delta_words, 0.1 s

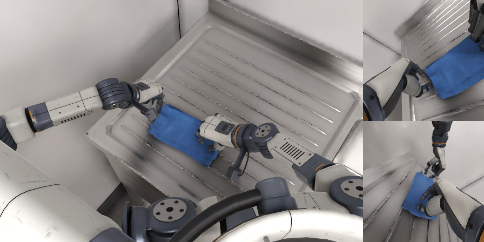R 25 826 416, -20 97 15, -78 -25 57, 3, tips 15 34 124, 16 59 125, 6 44 75, -10 40 66, -21 39 59. L -120 824 527, 1 100 0, -57 0 -82, 10, tips 15 -30 124, 15 -65 125, 6 -43 71, -9 -41 63, -21 -39 57. Camera 846, -4 86 51, 100 5 0

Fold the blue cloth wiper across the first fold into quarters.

R down 2 tipaway 0 open 6t500495501i500500500m500500500r500500500l500500500 L left 7 up 15 away 6 tipaway 0 open 6t500505500i500496500m500500502r499500502l500500502
